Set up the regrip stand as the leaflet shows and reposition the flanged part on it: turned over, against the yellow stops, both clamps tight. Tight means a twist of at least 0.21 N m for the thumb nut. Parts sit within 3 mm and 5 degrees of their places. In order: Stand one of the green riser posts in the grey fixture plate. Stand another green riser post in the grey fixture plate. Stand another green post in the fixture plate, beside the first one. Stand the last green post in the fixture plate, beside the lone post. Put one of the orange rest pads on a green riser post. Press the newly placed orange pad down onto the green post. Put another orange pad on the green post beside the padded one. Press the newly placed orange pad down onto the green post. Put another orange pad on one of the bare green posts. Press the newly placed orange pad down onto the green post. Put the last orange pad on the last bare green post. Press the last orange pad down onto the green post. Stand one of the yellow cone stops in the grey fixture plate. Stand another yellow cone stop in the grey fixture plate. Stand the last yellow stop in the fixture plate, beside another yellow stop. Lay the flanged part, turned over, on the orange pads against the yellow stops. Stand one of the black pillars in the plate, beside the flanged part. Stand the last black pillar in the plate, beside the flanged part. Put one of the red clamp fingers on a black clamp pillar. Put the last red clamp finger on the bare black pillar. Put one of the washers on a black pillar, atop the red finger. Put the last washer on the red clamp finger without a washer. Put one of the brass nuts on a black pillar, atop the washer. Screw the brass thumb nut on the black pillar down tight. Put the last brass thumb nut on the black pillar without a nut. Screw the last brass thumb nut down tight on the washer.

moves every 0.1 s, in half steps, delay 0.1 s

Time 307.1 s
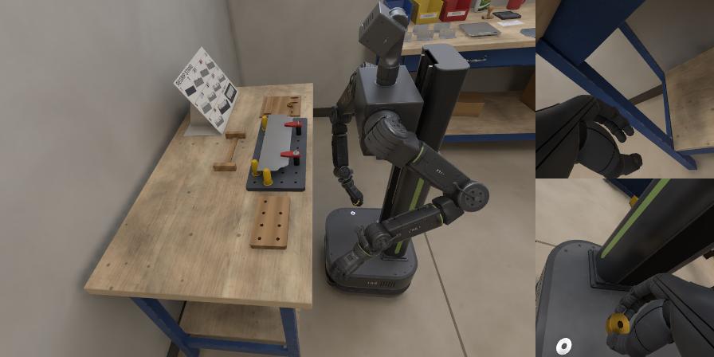C542 R589803516500600500567500426022t513521604i520555605m506556605r492535548l482535543e573696570 L537738379484598493591517538022t513478604i520443605m505443605r492466555l482467550e635675405

R500554500e500554500 L500554500e500556500
R500552500e500554500 L500554500e500554500
R500552500t502513497m499493497r500501499e498554500 L500552500e500554498
R500546500e497550506 L500548500e502552498
R500538500e497546510 L500538500e502546496
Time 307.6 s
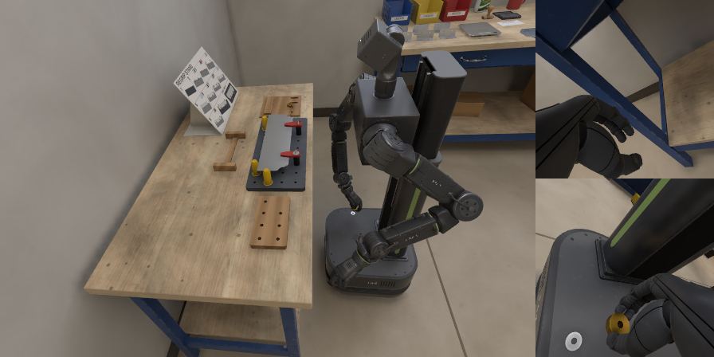C542 R589815517500600500567500426022t513521604i520555605m505556605r492536547l482535543e573708570 L537750379484598493591517538022t513478604i520443605m505443605r492466555l482467550e635686405

R500528500e497534508 L500528500e502534496
Re498520504 L500516500
R500508500
hold
hold
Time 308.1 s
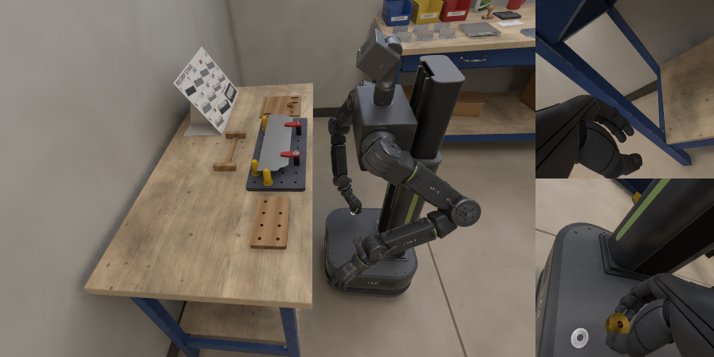C542 R589820517500600500567500426022t514521604i520555605m505556605r492536547l482535543e572714572 L537755379484598493591517538022t513478604i520443605m505443605r492466555l482467550e635693404

hold
R500524500
R500546502
R501554504
R501548504t500513497m500494498
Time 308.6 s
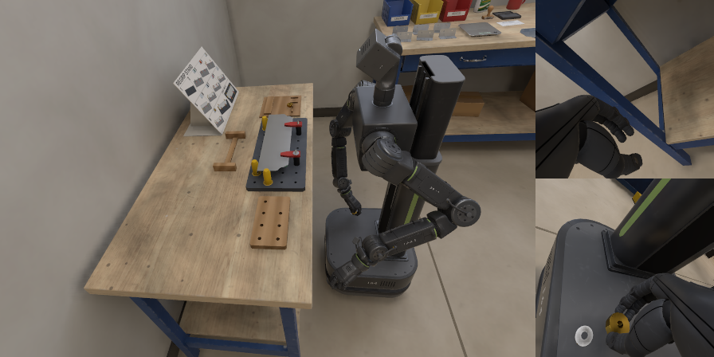C542 R589823517500600500567500426022t514521604i520555605m505556605r492536547l482535543e573716569 L537755379484598493591517538022t513478604i520443605m505443605r492466555l482467550e635693404

R503532508502500500500
R502520514
R503510521
R503504523
R503502527
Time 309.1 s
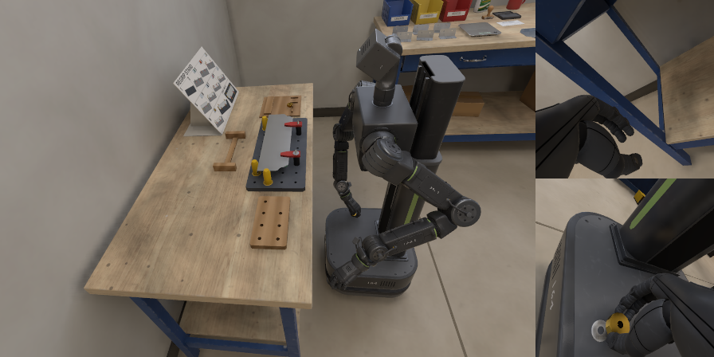C542 R589830519500600500567500426022t513521604i520555605m505556605r492536547l482535543e577719564 L537755379484598493591517538022t513478604i520443605m505443605r492466555l482467550e635693404

R503502527
hold
hold
R501500504
hold
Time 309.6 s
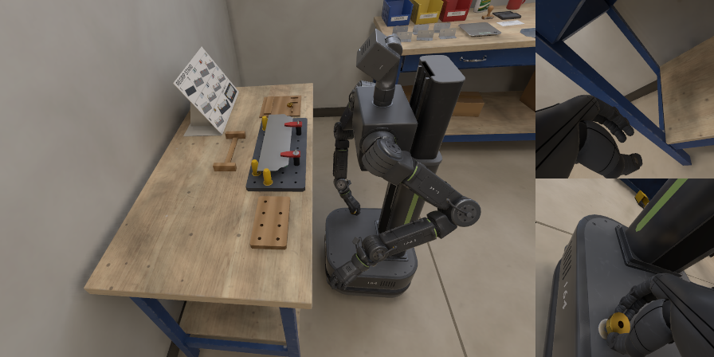C542 R590830523500600500567500426022t513521604i520555605m505556605r492536547l482535543e578718566 L537755379484598493591517538022t513478604i520443605m505443605r492466555l482467550e635693404

hold
hold
R501498494500510500500
R504496488500520500500
R507496481500534500500t500513497
R507496479500542500500
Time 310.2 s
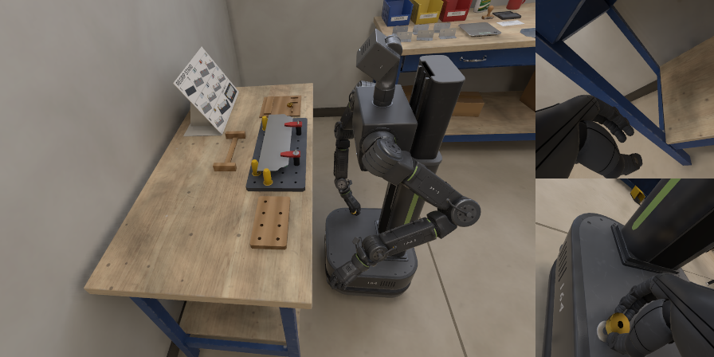C542 R590829522500600501562500421022t513521604i520555605m505556605r492536547l482535543e579718567 L537755379484598493591517538022t513478604i520443605m505443605r492466555l482467550e635693404

R506500483500536500500
R504504488500524500500
R503506494
hold
hold
